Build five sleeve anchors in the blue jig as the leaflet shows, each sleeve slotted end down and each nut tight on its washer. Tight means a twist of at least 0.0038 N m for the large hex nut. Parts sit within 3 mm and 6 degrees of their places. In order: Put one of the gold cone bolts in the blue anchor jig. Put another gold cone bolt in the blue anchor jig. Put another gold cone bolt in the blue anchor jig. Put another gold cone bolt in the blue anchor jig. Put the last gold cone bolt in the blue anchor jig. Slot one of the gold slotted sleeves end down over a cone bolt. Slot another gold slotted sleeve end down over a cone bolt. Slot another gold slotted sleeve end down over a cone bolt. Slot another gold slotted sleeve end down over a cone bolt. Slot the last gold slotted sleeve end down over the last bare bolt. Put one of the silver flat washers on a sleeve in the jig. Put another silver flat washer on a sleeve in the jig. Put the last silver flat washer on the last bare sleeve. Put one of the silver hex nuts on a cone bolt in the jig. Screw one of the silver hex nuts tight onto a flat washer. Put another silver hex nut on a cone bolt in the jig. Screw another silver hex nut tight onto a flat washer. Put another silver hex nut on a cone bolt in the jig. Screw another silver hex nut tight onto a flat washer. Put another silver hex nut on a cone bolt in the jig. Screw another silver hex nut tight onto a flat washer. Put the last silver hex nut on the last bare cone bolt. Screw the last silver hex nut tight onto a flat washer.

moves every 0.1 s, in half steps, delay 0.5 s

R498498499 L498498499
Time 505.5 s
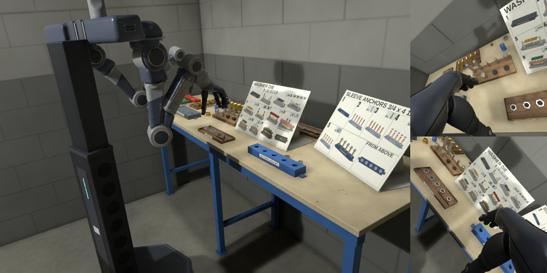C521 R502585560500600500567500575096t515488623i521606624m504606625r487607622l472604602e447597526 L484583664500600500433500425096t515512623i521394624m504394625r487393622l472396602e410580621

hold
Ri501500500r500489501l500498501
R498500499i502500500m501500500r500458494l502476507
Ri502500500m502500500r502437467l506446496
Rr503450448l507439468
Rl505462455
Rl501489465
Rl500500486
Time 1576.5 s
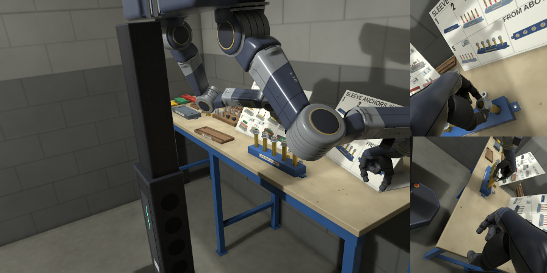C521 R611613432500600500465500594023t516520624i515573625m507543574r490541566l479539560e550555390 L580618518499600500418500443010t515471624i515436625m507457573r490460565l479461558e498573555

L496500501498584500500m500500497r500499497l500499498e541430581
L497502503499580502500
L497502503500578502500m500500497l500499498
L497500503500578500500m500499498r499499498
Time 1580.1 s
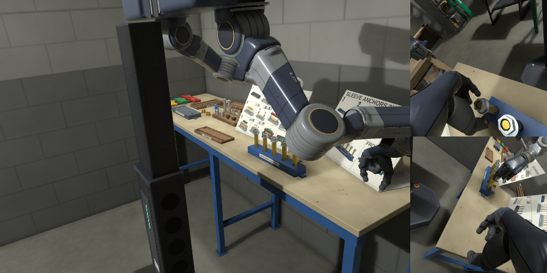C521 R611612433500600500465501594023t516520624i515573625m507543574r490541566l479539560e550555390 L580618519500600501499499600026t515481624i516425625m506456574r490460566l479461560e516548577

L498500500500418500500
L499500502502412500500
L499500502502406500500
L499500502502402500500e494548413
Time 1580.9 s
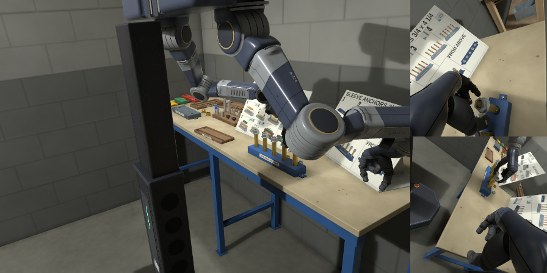C521 R610612433500600500465500594023t516520624i515573625m507543574r490541566l479539560e550555390 L580618518499600500401499517026t515481624i516425625m506456574r490460566l479461560e490571567

L494500501502470500500i500501500m500501500r500500501
L494500501t500494499i500506499m500500499r500500499l500500499
Lt500501500i500501500m500499500r500500499l500500501
Lt500496500i500504500m500500499l501500500
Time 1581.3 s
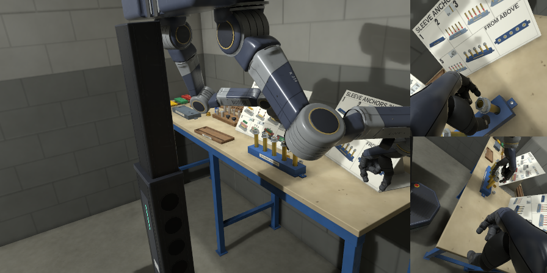C521 R611613432500600500465500594023t516520624i515573625m507543574r490541566l479539560e550555390 L580618518500600499415499448026t515481624i516425625m506456574r490460566l479461560e497574554

Lt500498501m500500501r500500501l500500501
hold
Lt500497500i500503500
Lt500496500i500503500
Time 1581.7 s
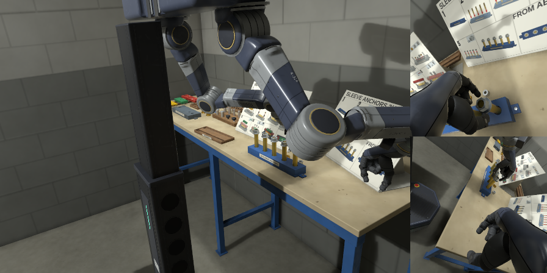C521 R611612432500600500465500594023t516520624i515573625m507543574r490541566l479539560e550555390 L580618519500600500427500431021t515478624i515428625m506457574r490460566l479461559e500573552

Lt500496500i500503500
Lt500496500i500504500
Lt500496500
Lt500499500i499500500
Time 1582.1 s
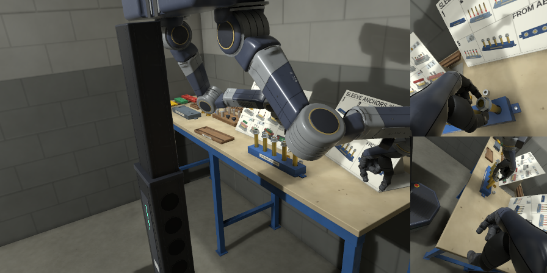C521 R611612433500600500465500594023t516520624i515573625m507543574r490541566l479539560e550555390 L580618519500600500427500432016t515475624i516431625m506457574r490460566l479461559e500573552

Lt500495499i500504499m500500499r500500499l501500499
Lt501491497i501509497m500500497r500500497l501500497
L496500501500508500500t501490497i502511497
L496500501500526500500m500500497r500500497l501500497
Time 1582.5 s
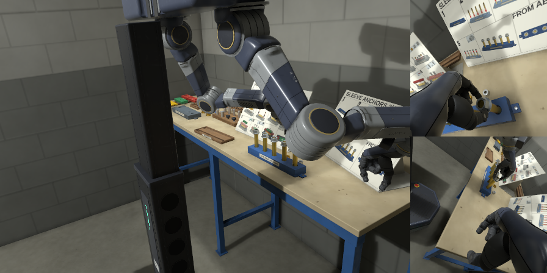C521 R611612433500600500465500594023t516520624i515573625m507543574r490541566l479539560e550555390 L580618519500600500427500432010t515471624i516434625m506457574r490460566l478461560e500573552

L498500500500546500500t500489497i501511497m500500497r500500497l500500498e471504523
L498500500500562500500m500500497r500500497l500500498
L496500501500572500500m500500497r500500497l500500498e457500537
L496500501500580500500
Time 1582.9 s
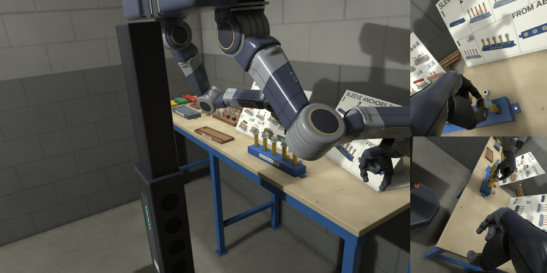C521 R611613432500600500465500594023t516520624i515573625m507543574r490541566l479539560e550555390 L580618519500600500425500434008t515469624i515435625m506456572r490460564l479461557e500573552

L498500500498584500500m500500497r500499497l500499498e485476561
L498500500498586500500
L496502501500586500500m500500497l500499498
L494502501498584500500
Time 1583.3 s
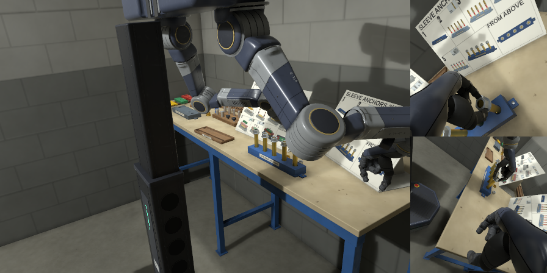C521 R611612433500600500465500594023t516520624i515573625m507543574r490541566l479539560e550555390 L580618519499600501406500465008t515469624i515435625m506456569r490460561l479461555e494574556

L497502503499582502500t502490497m500499498r500499499l500499499
L499502502500580502500
L499500502500580502500
L496500501499582502500r499499499l500499499
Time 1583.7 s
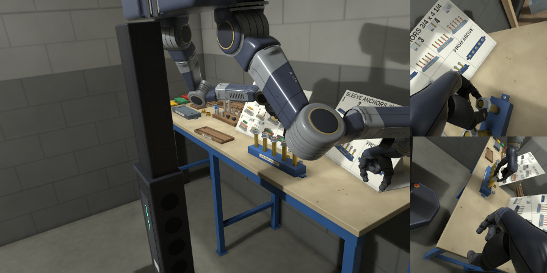C521 R611612433500600500465500594023t516520624i515573625m507543574r490541566l479539560e550555390 L580618518500600501404499529008t514469624i515435625m507456565r490459558l479460553e490569569

L496502499498586500500
L496500499498588500500
L498500499499586502500
L498500499499584502500e583468442
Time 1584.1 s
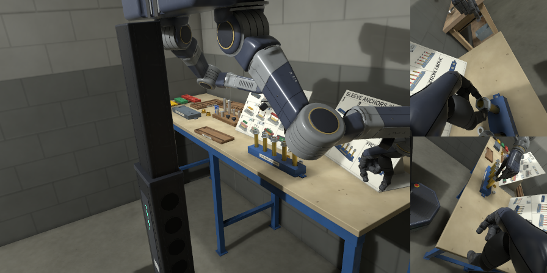C521 R611612433500600500465501594023t516520624i515573625m507543574r490541566l479539560e550555390 L580619519500600502439499579009t515469624i515435625m507455563r490459557l478459551e501555582

L496500499500582502500
L496500499500574502500
L495500497500562502500
L493500497500552500500
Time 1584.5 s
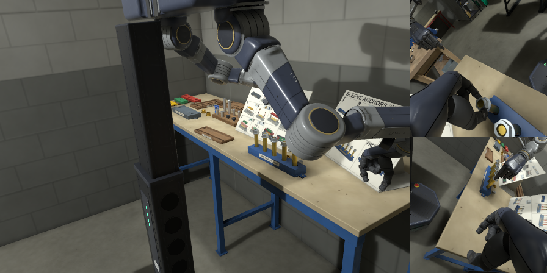C521 R611612432500600500465501594023t516520624i515573625m507543574r490541566l479539560e550555390 L580619519500600501499499600008t515469624i515435625m507455563r490458556l478458551e513550578

L494500499500542500500t500493498i501508498r500499500
L494500499502522501500t500498500i500502500r500499500
L496500499502506501500t500501500i500499500r500501500
Lt500502500i500498500r500501500
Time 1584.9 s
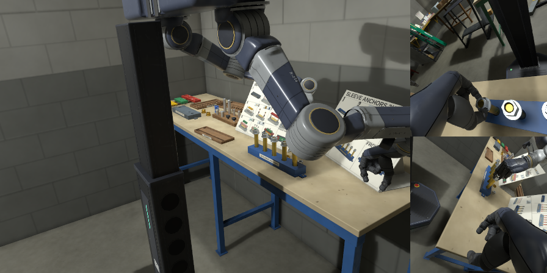C521 R611613432500600500465500594023t516520624i515573625m507543574r490541566l479539560e550555390 L580619519500600500554500584008t515469624i515435625m507455563r490458556l478458551e529544565

Lt500503500i500497500
Lt500505500i500496500m500500501l500500501
Lt500509500i500493500m500501505r500502503l500501501
Lm500500506r500501506l501502505
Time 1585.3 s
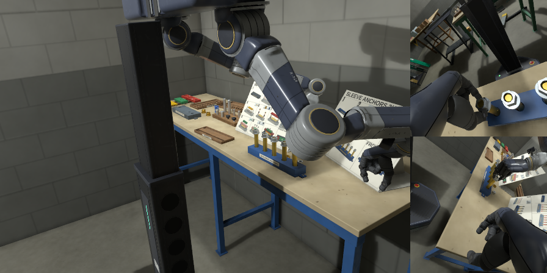C521 R611612432500600500465500594023t516520624i515573625m507543574r490541566l479539560e550555390 L580619519500600500572500569010t515470624i515435625m507455563r490457556l478458551e534541556

Lt500506500i500496500m500500506r500501505l501502506
Lm500500506l500501504
L496498501500494500500r500500502l500500503
L496498501500472500500m500501503r500500502e485504532
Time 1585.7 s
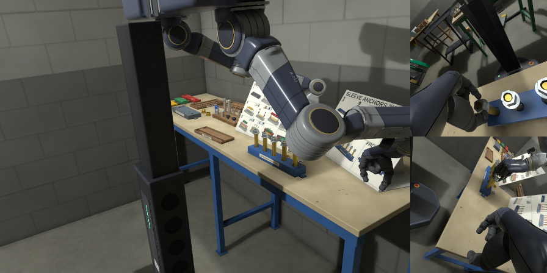C521 R611612433500600500465500594023t516520624i515573625m507543574r490541566l479539560e550555390 L580619519500600500573500569016t515474624i515431625m507455564r490458556l478458551e535541555

L496498501500446500500r500500502
L495498503500426500500r500500502l500500501
L497498503500414498500r500500502e427530575
L496498501500408498500r500500502
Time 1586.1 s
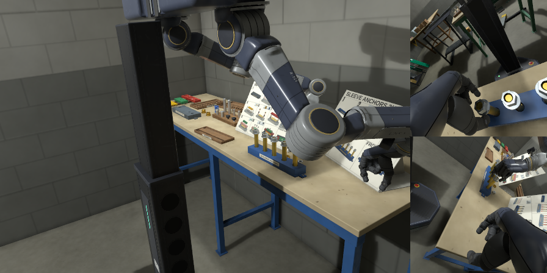C521 R611612432500600500465500594023t516520624i515573625m507543574r490541566l479539560e550555390 L580619519500600501572500569025t514481624i515426625m507456572r490460562l478460557e535541555

L496498499500406500500l501501501e419528558
L498498499500406500500
L498498499500408500500e429528529
L498498499500414498500e432536510
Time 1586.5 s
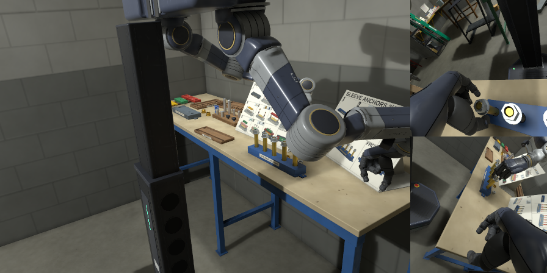C521 R611612433500600500465500594023t516520624i515573625m507543574r490541566l479539560e550555390 L580619519499600501535499594025t514481624i515425625m507457574r490460564l478460558e527545567

L498498499500418498500
L498500500500418500500
L496500501502418500500e453560456
L498498500502416500500
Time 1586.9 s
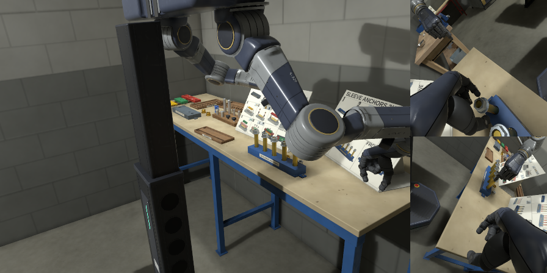C521 R611612432500600500465500594023t516520624i515573625m507543574r490541566l479539560e550555390 L580619519499600501457499590025t514482624i515425625m507457574r490460566l479461559e506552581

L499500502502408500500
L499502502502402500500e486552413
L497502503502402500500
L497502503502404501500t500496500i500503500e540510443
